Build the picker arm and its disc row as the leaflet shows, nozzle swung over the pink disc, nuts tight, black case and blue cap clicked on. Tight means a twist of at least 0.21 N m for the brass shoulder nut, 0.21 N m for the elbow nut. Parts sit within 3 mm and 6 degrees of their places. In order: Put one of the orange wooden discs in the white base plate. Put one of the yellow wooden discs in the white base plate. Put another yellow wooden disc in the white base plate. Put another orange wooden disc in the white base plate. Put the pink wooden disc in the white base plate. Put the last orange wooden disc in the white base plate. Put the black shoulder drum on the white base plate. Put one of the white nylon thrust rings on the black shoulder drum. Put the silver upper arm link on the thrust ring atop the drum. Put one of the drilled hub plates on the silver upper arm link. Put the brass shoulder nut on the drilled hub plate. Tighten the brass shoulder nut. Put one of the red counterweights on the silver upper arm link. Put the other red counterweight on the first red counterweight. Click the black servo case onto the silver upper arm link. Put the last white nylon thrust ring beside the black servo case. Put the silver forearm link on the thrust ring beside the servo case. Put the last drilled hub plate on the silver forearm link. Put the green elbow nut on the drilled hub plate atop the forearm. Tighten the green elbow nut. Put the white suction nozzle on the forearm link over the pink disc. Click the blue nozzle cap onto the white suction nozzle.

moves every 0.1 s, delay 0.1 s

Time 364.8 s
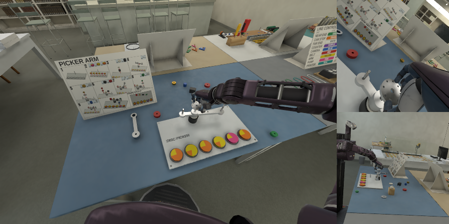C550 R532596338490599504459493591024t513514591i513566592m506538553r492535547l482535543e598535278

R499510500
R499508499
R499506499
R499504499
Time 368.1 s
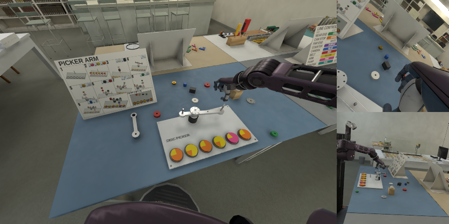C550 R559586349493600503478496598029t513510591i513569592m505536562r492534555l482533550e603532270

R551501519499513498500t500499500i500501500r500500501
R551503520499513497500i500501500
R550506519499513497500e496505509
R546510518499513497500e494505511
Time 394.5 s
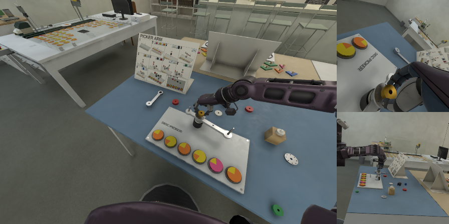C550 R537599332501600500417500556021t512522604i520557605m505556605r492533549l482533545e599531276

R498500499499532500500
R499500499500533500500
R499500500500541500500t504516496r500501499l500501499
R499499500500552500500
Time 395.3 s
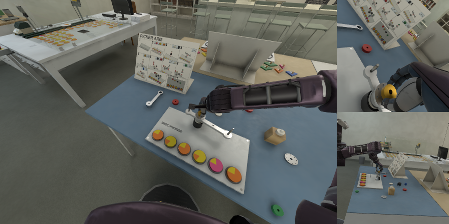C550 R536599331499600500524501597021t512522604i520557605m505556605r492535547l481535543e588526285

R499500500499561499500e426463522
R500499500499561499500e434476516
R500499500499560499500e444489513
R500500500500558499500t503514496i499493498m500495498e452498511
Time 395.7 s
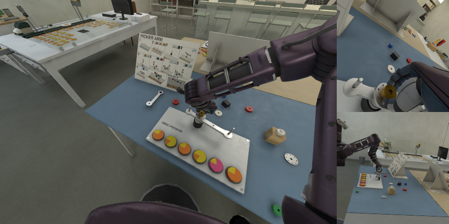C550 R537599331499600500588501548021t512522604i520557605m505556605r492536547l481535542e563513294

R499499500500541499500t501506499i500497500m500498500e469500506
R499498500t500501500i500501500m500501500
R499499500499505500500t501498500i500504500m500503500
R499500499499499500500t501496500i500506500m500505500
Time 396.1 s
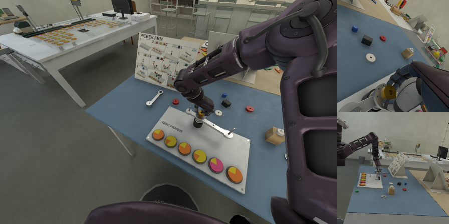C550 R537598331500600501600500494023t511521604i520556605m505556605r492536547l481535542e550512296

R499500499499482500500t502495500m500506500r500498502l500499503
R499500499499459500500t502496500m500504500r500498505
R498500498499445500500t501498500r500499504l501498505e531493489
R498500498500441500500i500501500r500500506l500500503e546501488
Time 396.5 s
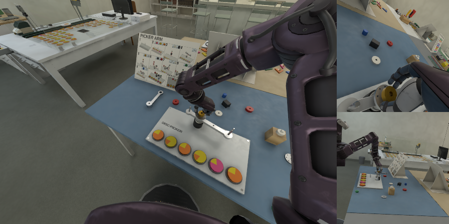C550 R537599331500600500598500519034t512515605i520562605m505563605r492534549l481534545e551509294

R499500499500442501500l500500502e553505485
R499500499500441501500l500500501e563517481
R498499499500441501500r500500502l501499502e573533477
R499499500501442501500l501499502e574545471
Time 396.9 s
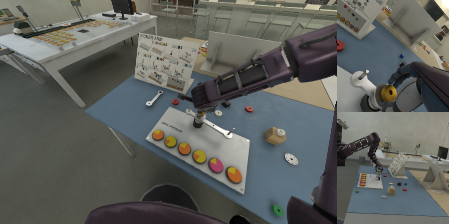C550 R537599331500600499552501586035t513515605i520563605m505563605r492534554l481534548e572512289

R501500500501442500500e562543468
R501501500500443500500
R500500500500451500500
R499499500500461501500
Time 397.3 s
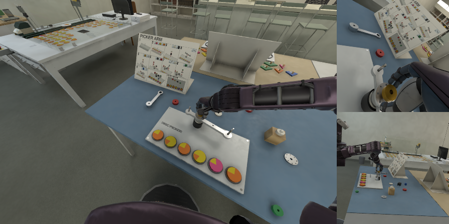C550 R536599331501600499473501596035t513515605i520563605m505563605r492534556l482533550e595526278

R499499501500467501500e501494495
R500499502501469501500e506510497
R500500502501468500500e514532498
R500500500500465500500e514546501
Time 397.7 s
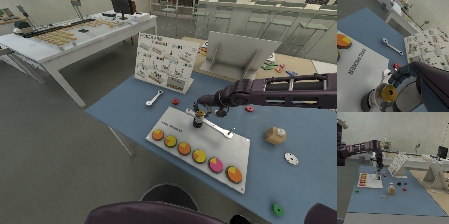C550 R537598331500600500429500571035t513515605i520563605m505563605r492534556l482533550e597525275

R500500499500462500500e507547506
R499500499500455500500
R499500499500447500500t500504500i500497500m500497500
R498500499500442500500t500505500i500495500m500496500
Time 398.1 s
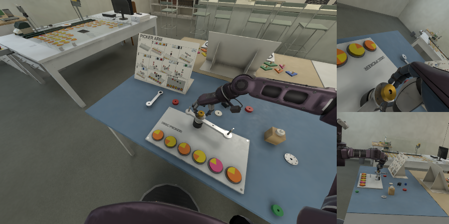C550 R537599331501600500406501533035t513515605i520563605m505563605r492534556l482533550e600542278

R498500499500442500500t500505500i500495500m500496500e466502534
R498499500500460500500t500505500i500495500m500496500
R498498500500482500500t500504500i500495500m500496500e486491511
Rt499500500i500499500m500496501
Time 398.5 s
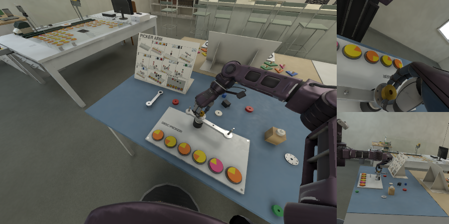C550 R537599331499600500409499458026t513520605i520558605m505559605r492534556l482533550e589545289

Rt500506499i499498500m500499500
Rt501513496i499495498m500497498r500500498l500500499
R499500500500508499500t501515496i499494498m500496497l500500498
R499500500500530499500t501515496i499493498m500494498r500500497l501500498
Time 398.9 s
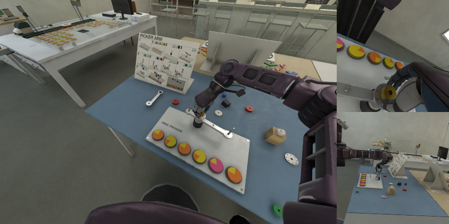C550 R537598331499600500413499451023t513521605i520556605m505557605r492534555l482533550e588544290

R499499499501549499500l501500498
R499499499501557500500r500500498l501500498e529482467
R499499500500555500500t501515496i499492498m500492498r500500498l500500498
R499499500500548500500t502517495i499491498m500492497r500500498l500500498
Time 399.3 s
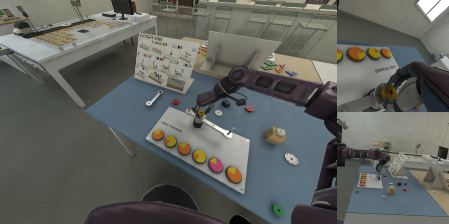C550 R537598331501600500400501505022t513522604i520556605m505557605r492534552l483533547e597541281

R499499500501540500500t502518495m499491497r500500498l500500498
R499500500501536500500r500500498
R499500499500534501500r500500498l500501499e491471498
R499500499499532501500r500501498l500501499e497490499
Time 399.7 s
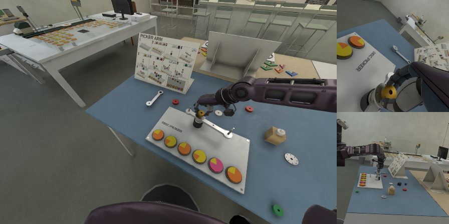C550 R537598331501600500417501556021t513522604i521556605m505556605r492534550l483533545e599528276

R499500500499532500500e505513500
R499500500500537500500e505523504
R499500500500547500500
R499500500500555500500r499501499l500501499e483507523
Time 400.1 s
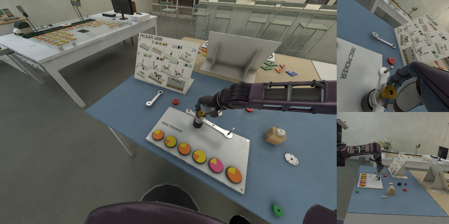C550 R537599331500600499450501587021t512522604i521556605m505557605r492534548l482534544e599530276

R499500500500559499500e466489532
R499500500500559499500e448470535
R499500500500560499500e436458532
R499500499500560499500e429458525
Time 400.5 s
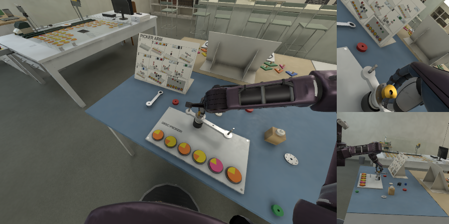C550 R536599331499600499534501594021t513522604i521556605m505557605r491535547l482535543e586526287

R500500499500560499500e429466518
R500499499500559499500e436478513
R500499499499559499500e445490510
R500499499499550499500t501511497i499495498m500495498e463500509
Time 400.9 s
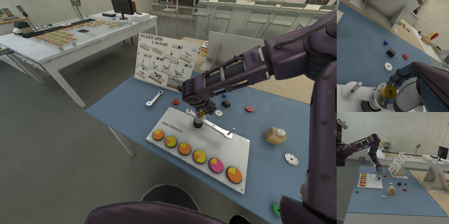C550 R537599331500600500592500538021t513522604i521556605m505556605r491535547l482535543e560513294

R499498499500529500500t500502500i500499500m500499500
Rt500498500i500502500m500502500
R499499499500501500500t500496500i500504500m500504500
R499500499500492500500t500494500i500507500m500506500r500500501l500500501
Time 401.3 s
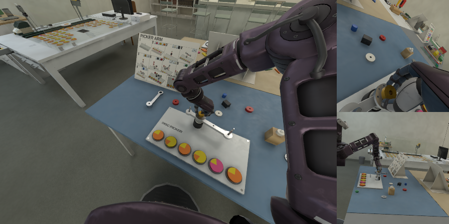C550 R537599331500600500600500493024t512520605i521557605m505558605r491535547l482535543e550513296

R499501500500470500500r500499504l501498502
R500500499500451500500t500498500i499503500r500499503l500498504
R500499498500442500500r500499505l500499503e534492486
R499499498500441500500l500500502e548503486
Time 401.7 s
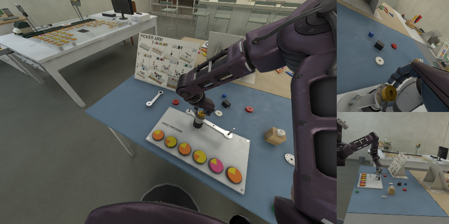C550 R537599331500600500596500529035t512515605i521563605m505563605r491534550l482533545e554510294

R498499499500441501500m501500500r500500504l500500501e557511483
R499500500500442501500r500500502l500500501e566524479
R499500500500442501500r500500502l500500501e573538474
R500500500501442501500l501500501e569546469
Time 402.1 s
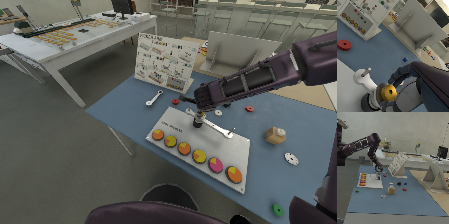C550 R537599331500600499543501590035t512515605i520563605m505563605r492534555l482533547e576514288

R500500499501442501500l501500501e554539468
R500500499501446500500l500500501
R500499500500455500500l500500502
R499499501500463501500
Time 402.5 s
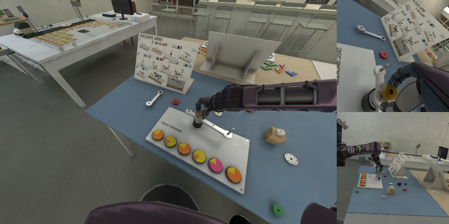C550 R536599331501600499464501593035t512515605i520563605m506563605r492534556l482533548e596527277

R499499502500467501500e505504496
R500499502501467501500e511527498
R500500501500464500500e513542500
R500500500500462500500e508546504
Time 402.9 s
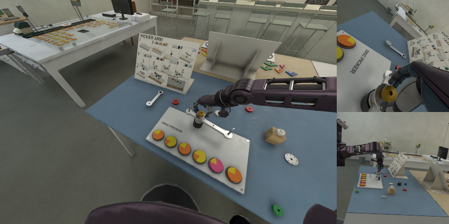C550 R537599331501600500424501565035t512515605i520563605m506563605r492534556l482533550e599529275

R499500499500456500500
R499500499500448500500t500502500i500499500m500499500
R498499499500443501500t500506500i500495500m500495500
R498500499500441501500e468507533
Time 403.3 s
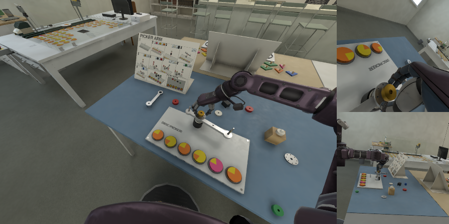C550 R537599331501600500402501519035t512515605i520563605m506563605r492534556l482533550e598545280

R498500499500455500500t500505500i500495500m500495500e471495527
R498499500500477499500t500505500i500495500m500495500
Rt500505499i500498499m500498499
Rt501512497i499495499m499496498r500500498l500500498
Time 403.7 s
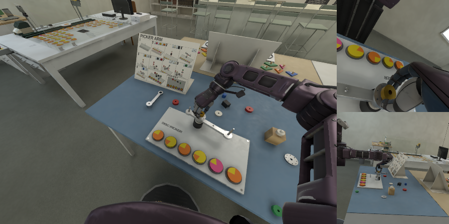C550 R537599331499600500413499451025t513520605i520558606m506558606r492534556l482533550e589546289

Rt501518494i499493498m499493497l501500498
R499499500501506500500t502518494i499492498r500500497
R499499499501525499500t502518494i499490497m500491497l501501498e516495486
R499500499500546499500r500500498e526489475
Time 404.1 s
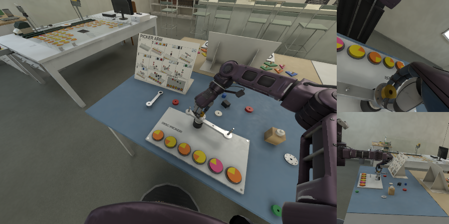C550 R537599331500600500412500453022t513522604i520558605m505557605r492534554l482533548e589546289

R499499499500557500500r500500498l500500498
R499499499501558500500r500500498l500500498e523477470
R499499499501550500500
R498499499501541501500r500500498l500500498e502466487
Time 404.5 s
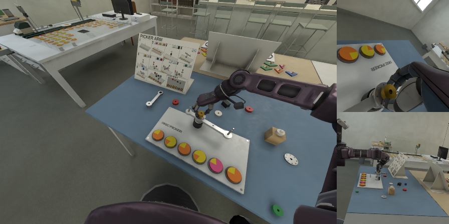C550 R537599332501600500401501511021t511523604i520557605m505556605r492534552l482534546e599540279

R498499499500536501500
R498499499500534500500e490466498
R498499499500533500500t504518495m500493498r500501498l500501499
R498499499500531500500
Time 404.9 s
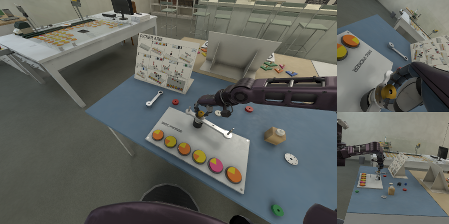C550 R537599331501600500427501568021t511523604i520557605m505556605r492534549l482533544e597526276

R499500499500533500500
R498500499500542500500
R498499500500553500500
R498499500500559500500t506517495i498490498r500501499l500501499e475503528
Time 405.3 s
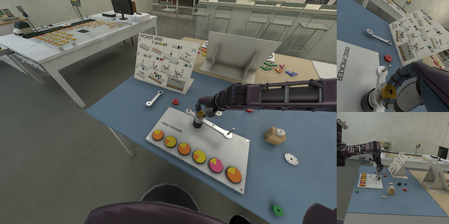C550 R537599331500600499459501591021t511523604i520557605m505556605r492535548l482535543e596527277

R498500500500559499500e458486533
R498500500500560499500e442468532
R498500500500560498500e430461527
R499500500500559498500e429466520
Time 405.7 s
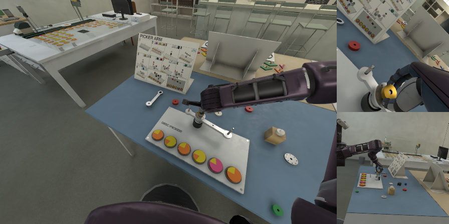C550 R536599331499600499547501588021t512523604i520557605m505556605r492535547l482535542e581522289

R499499500500560499500e437479515
R499499500500560499500e445490512
R499500500499557499500t504514496i499492498m500495498e455498510
R499499501499537500500t501505499i500498499m500499499
